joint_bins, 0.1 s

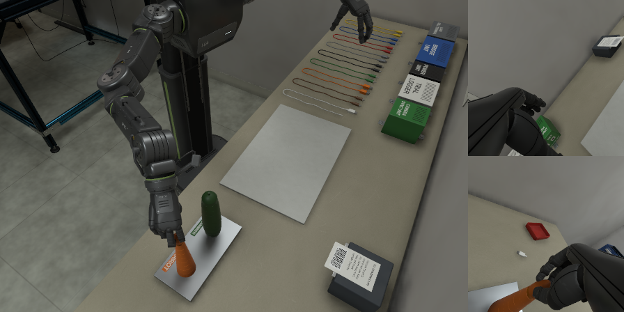R joints 77 60 -61 51 57 -61 27, 625 -597 189, 8 -3 -100, 81 -58 8, 7, tips 14 29 104, 20 48 105, 2 50 105, -8 36 47, -18 35 43. L joints 133 31 -112 93 95 -71 60, 565 108 371, 0 0 -100, -100 0 0, 81, tips 13 10 103, 18 -89 104, 3 -90 105, -11 -90 102, -24 -88 86. Torso joints 733. Base. Camera 951 -752 828, -47 47 -75, 71 70 0

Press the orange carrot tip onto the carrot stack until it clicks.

128 128 128 128 128 129 128 0 128 128 128 128 128 128 128 128 128 128 128 128 128 128 128 128 128 128 128 128 128 128 255 128 128 128 128 128 128 128 128 128 128 128 128 128 128 128 128 128 128 128
